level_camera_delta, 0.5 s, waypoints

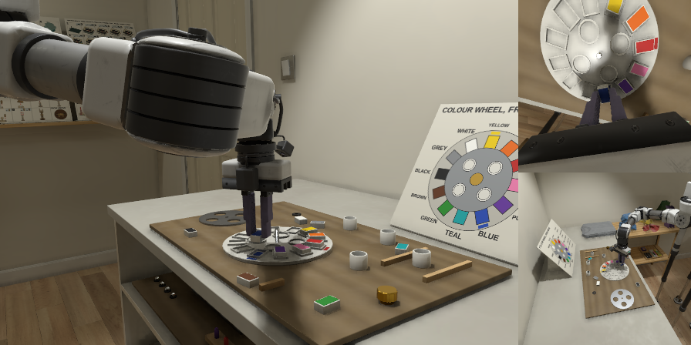R -8 211 720, 0 100 1, 90 0 -44, 18. Base. Camera 273, 0 15 99, 100 3 0

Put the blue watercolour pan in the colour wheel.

R497514489500505501482 B500500500
